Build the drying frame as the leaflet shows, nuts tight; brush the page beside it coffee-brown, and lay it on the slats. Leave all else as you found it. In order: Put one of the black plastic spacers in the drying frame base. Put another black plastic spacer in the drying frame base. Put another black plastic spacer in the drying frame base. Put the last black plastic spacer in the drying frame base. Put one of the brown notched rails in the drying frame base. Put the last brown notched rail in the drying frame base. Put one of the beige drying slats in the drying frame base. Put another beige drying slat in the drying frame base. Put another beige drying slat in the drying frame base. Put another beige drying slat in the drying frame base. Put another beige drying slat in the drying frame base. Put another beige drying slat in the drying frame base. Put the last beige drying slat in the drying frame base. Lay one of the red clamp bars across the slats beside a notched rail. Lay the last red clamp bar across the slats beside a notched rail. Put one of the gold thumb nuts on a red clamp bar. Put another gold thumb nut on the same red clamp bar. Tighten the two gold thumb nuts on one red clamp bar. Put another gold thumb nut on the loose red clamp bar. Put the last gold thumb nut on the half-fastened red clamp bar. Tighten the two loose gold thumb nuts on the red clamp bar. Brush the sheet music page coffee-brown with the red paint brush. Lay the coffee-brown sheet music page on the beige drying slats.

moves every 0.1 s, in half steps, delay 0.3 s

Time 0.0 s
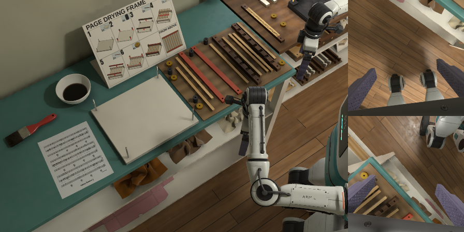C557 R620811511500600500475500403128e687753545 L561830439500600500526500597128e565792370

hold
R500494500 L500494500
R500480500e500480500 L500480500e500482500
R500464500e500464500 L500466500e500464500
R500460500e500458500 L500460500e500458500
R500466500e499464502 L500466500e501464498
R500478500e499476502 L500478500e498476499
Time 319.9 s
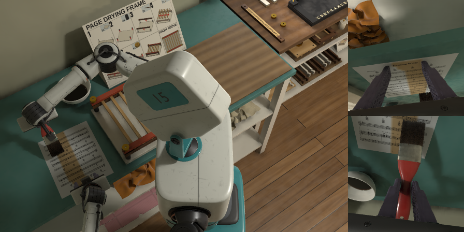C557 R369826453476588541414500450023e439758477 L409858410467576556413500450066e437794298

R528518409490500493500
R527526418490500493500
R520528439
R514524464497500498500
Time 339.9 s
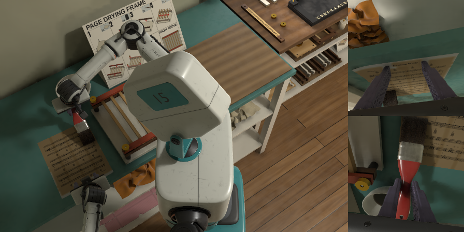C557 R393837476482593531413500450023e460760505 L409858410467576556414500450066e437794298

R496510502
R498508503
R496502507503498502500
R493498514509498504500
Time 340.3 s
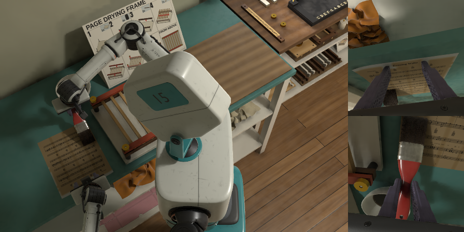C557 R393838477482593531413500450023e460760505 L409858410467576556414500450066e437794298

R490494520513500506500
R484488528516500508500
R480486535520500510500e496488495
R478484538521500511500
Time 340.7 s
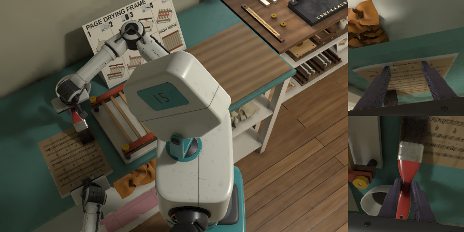C557 R392838478481592533414500449023e460761505 L409858410467576556414500450066e437794298

R478484538521500511500
R480484537521500511500
R481486536520500510500
R484490528515500510500
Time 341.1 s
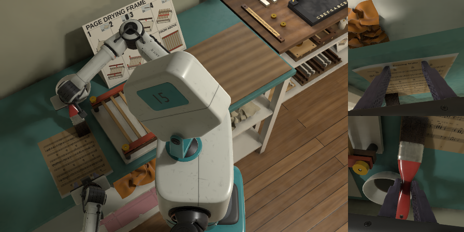C557 R388834485474586544414500449023e459759505 L409858410467576556414500450066e437794298

R487492520513500509500
R490494515510500507500
R493498510
R497502505503502502500
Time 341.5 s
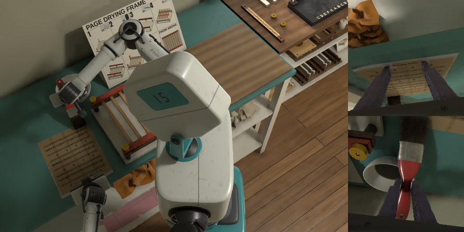C557 R385831491468579553414500449023e459758504 L409858410467576556414500450066e437794298

R499502502
hold
hold
R500486500
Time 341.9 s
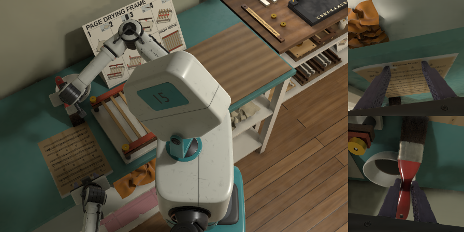C557 R383831493467576556414500450023e459758504 L409858410467576556414500450066e437794298

R502472501498500499500
R516476498493512496500
R534490496487524491500
R538502494482530491500
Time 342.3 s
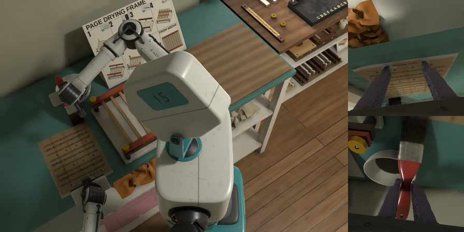C557 R384829493467575557414500450023e459758504 L409858410467576556414500450066e437794298

R532510495481532492500
R523516494480532494500 L501502498
R514520493479532496500 L501492498
R507522490481532497500 L497482505
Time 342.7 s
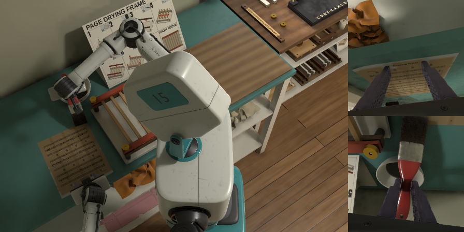C557 R390827492481583553406500466023e459757504 L409858410467576556414500450066e437794298

R502522487481530497500 L491476518
R497522483479530499500 L483486530
R490524482480530501500 L477498535
R486524481479530503500 L483510527
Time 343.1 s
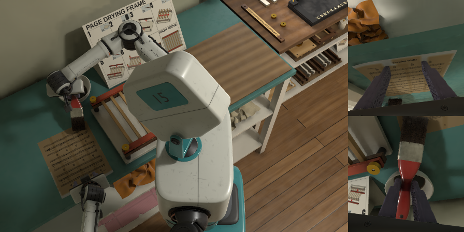C557 R393831490496590543401500490023e458759503 L409856411468577556414500450066e437793299

R483524479479530503500 L492518512
R478522476480532506500 L498518503
R474522474480532506500 L498514499
R469522475481530507500 L500508500
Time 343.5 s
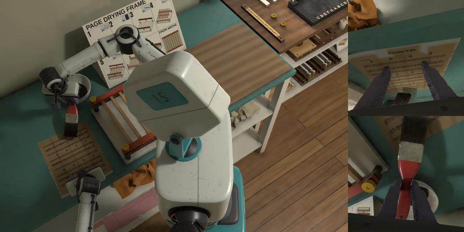C557 R391836487504596528401500513023e455762501 L405856417468577555413500450066e434792305

R461522475480530509500
R455520478482530510500
R451520480482530510500
R445520481482532512500
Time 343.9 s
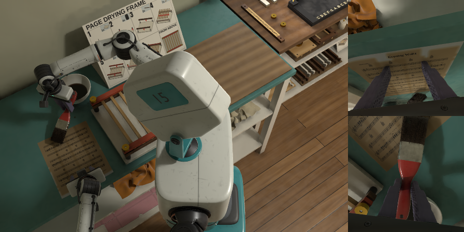C557 R385841481505599512407500536023e452765498 L404858417468577556414500450066e435793306

R440518485484532513500
R438518488484530513500
R436516489486530515500
R437520490486532517500
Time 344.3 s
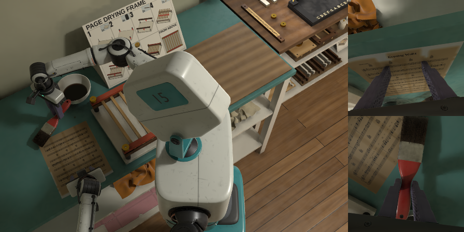C557 R374846476499600498418500557023e448769494 L405858417468577556414500450066e435793306

R442522491487530516500
R462528497491520511500
R482532498
R494528501501502503500
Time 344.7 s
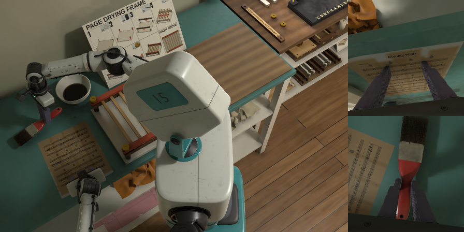C557 R360850474487598488434500575023e444774488 L404858417468577556414500450066e435793306

R499522502
R499518502
R500516500
R500510500
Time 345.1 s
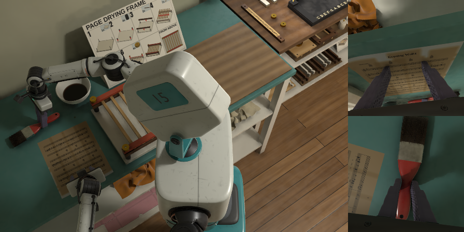C557 R357856473482597486439500579023e443778484 L405858417468577556414500450066e435793306

R502506501
hold
hold
R502504501501500498523
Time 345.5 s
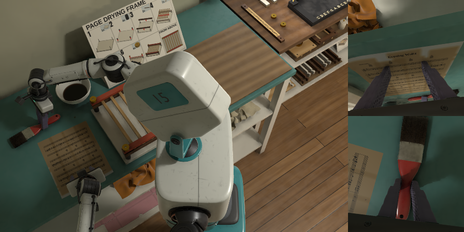C557 R356858473482597486438500579023e443779484 L405858417468577556414500450066e435793306

hold
hold
hold
hold
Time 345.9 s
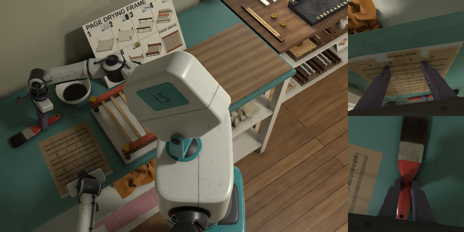C557 R356858473482597486438500579023e443779484 L405858417468576556414500450066e435793306

hold
hold
hold
R500486500 L502504497
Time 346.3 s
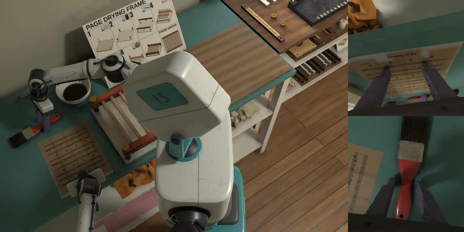C557 R357859473482597486438500579046e443780484 L405858417468577556414500450066e435793306

R502466501 L505504492
R511440502501496498500 L511504483
R525420502502490497500e511450531 L515504477
R541414503503488495500 L517504473
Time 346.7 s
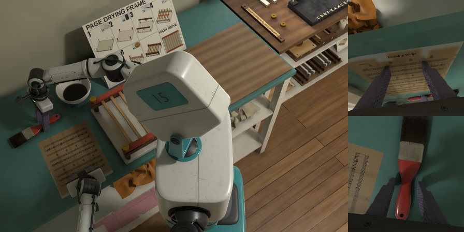C557 R357856473482597486439500579046e443779484 L405858417468576556413500450066e435793306

R556418503503488495500 L519504472
R566424505504486493500 L520504473
R573426505504486493500 L519504472
R580432505504486493500 L517504473
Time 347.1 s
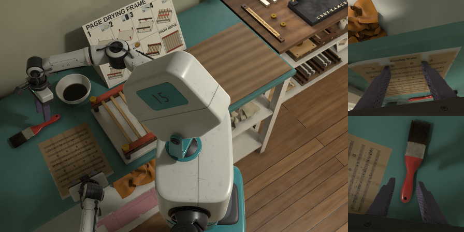C557 R363840474485598488433499574046e446770491 L408858412468576556413500450066e436794301

R586438508503486492500 L516504475
R593446508503486492500 L513504480
R597454508504484493500 L509504487
R602466509504484493500 L505504492
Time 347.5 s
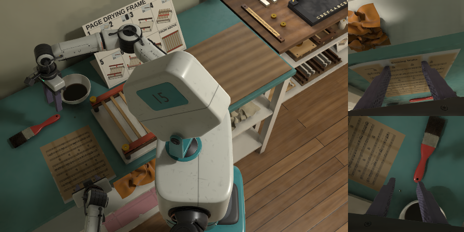C557 R379824475489599490426499567046e457762503 L411858407468576556413500450066e438794296

R604474508504486493500
R607482508504486493500
R607486508504486493500
R606490509504486493500
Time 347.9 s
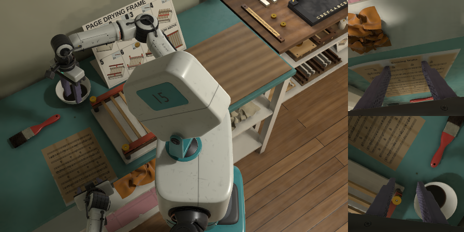C557 R401815478494600493419499559046e470759513 L413858405468576556413500450066e440794293

R605490511506486494500
R603490510506486494500
R599490510504486493500
R574492508503490495500
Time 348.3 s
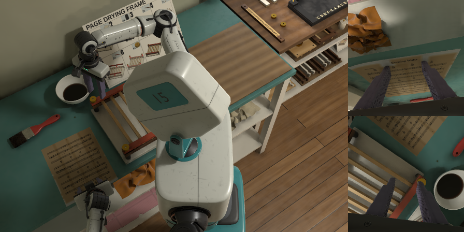C557 R423812480497600497413499550046e486761520 L413858405468576556413500450066e440794293

R549494506502494497500
R523498501
R507500500
hold
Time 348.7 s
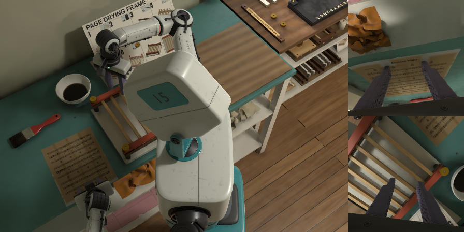C557 R442810482499600500409499542046e500764523 L413858405468576556413500450066e440794293

hold
L501496498
L500488500
L495484508
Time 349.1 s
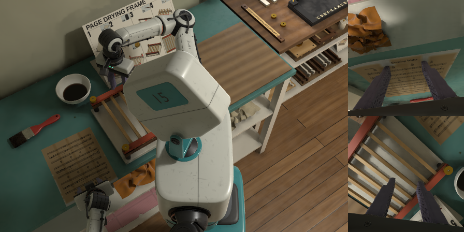C557 R443810482500600500409500542046e502765524 L413858405468576556413500450066e440794293

L490486520
L483494530
L479500532
L486506522
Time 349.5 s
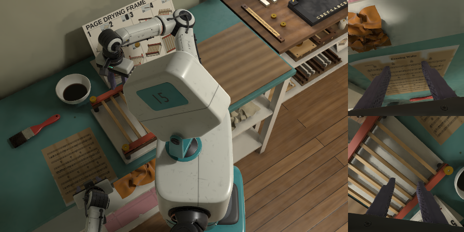C557 R443810482500600500409500542046e502765524 L412856406468577556414500450066e439792294

L493512510
L498514503
L499512502
L500508500
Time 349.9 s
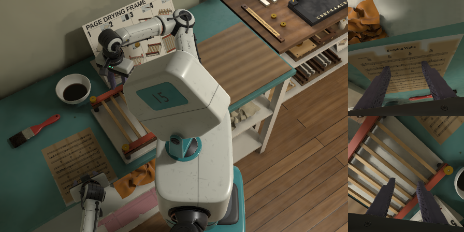C557 R443810482500600500409500542046e502765524 L409856411468577555414500450066e436792300

L501504498
L502504497
L504504493
L509504487
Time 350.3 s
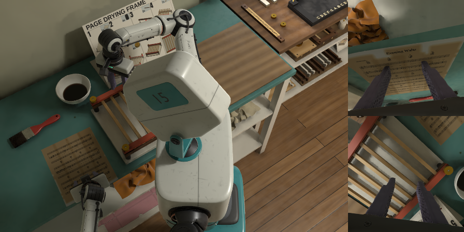C557 R443810482500600500409500542046e502765524 L409858412468577556413500450066e436793300

L512504482
L513504480
L513504480
L511504483
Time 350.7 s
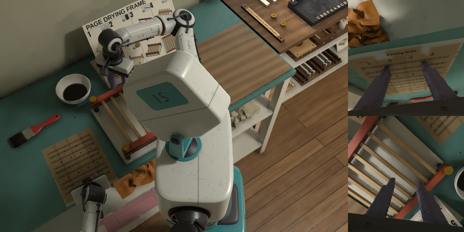C557 R443810482500600500409500542046e502765524 L410858410468576556413500450066e437793299

L508504488
hold
hold
hold
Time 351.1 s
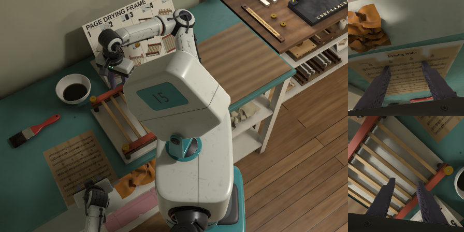C557 R443810482500600500409500542046e502765524 L412858407468576556413500450066e438793296

L502488497498498499500
L502474497499496497490
L498468499505488492484
L501478496508478484500
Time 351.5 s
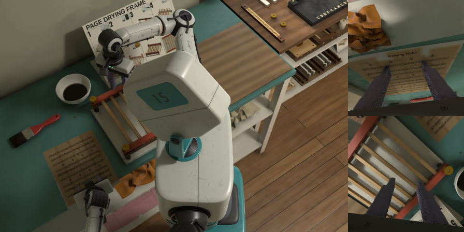C557 R443810482500600500409500542046e502765524 L412858407468576556414500450066e439793295

L503482495510472480500
L505484492511470479500
L507486490511470479500
L507488490511472479500
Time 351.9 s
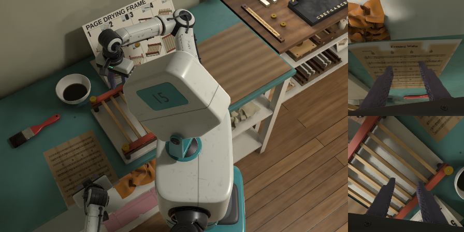C557 R443810482500600500409500542046e502765524 L412852406467577555420509440050e439792294

L509492487510472480500
L508492484510472480500
L509494482511472479500
L512496482511472479500
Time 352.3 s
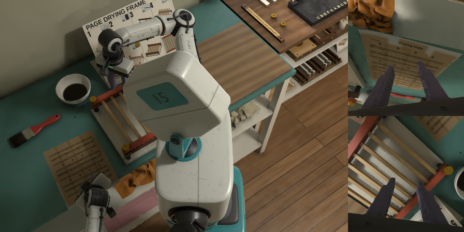C557 R443810482500600500409500542046e502765524 L414849404467577555438527426050e440794292

L512496482510472480500
L512496482510472480500
L512494482511470479500
L510496480511470479500
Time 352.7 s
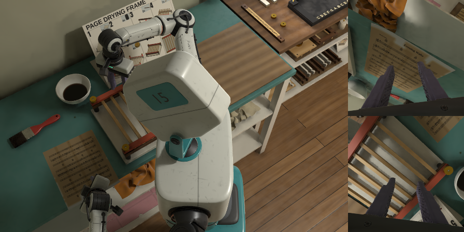C557 R443810482500600500409500542046e502765524 L416848400468578554461541418050e444797289

L511496483510472480500
L511496483510472480500
L511496483510472480500
L507498486510474480500
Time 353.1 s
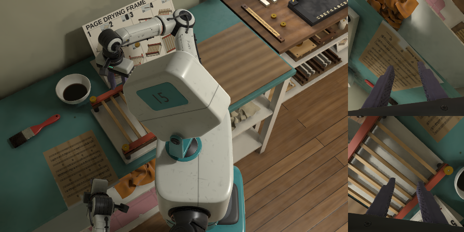C557 R443810482500600500409500542046e502765524 L419847396468578554487553416050e447800285

L505502492508480484500
L503502495506484487500
L502502497504486491500
L500502500504486491500
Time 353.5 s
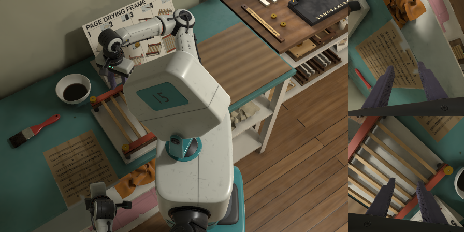C557 R443810482500600500409500542046e502765524 L421846392468578554512559420050e451802282

L499506502508484488500
L498510503509480487500
L497512505506482487500
L496514509505486489500
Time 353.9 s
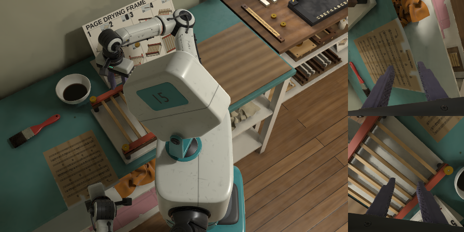C557 R443810482500600500409500542046e502765524 L421847392468579553525561425050e452804282

L493518510
L491520513
L490526520
L487532523
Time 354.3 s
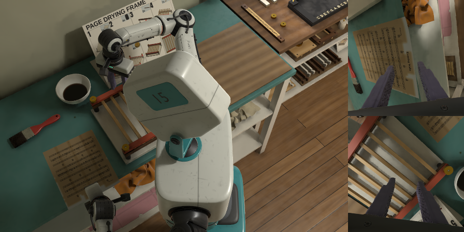C557 R443810482500600500409500542046e502765524 L421850393469579553540561432050e453807284

L490530520
L493522514
L497510508
hold
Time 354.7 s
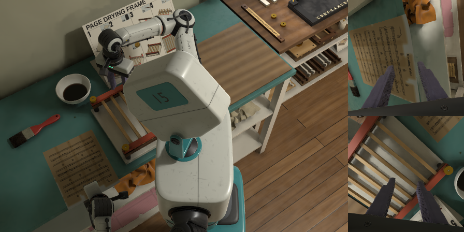C557 R443810482500600500409500542046e502765524 L418856398469579553540561432050e452810287

L498500499500498500500
hold
hold
L500500500500500500460
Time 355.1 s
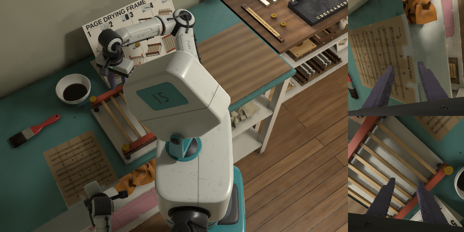C557 R443810482500600500409500542046e502765524 L417858399469579553539562432050e452811289

L500500500500500500460
L500500500500500500460
hold
L500500500500500500460
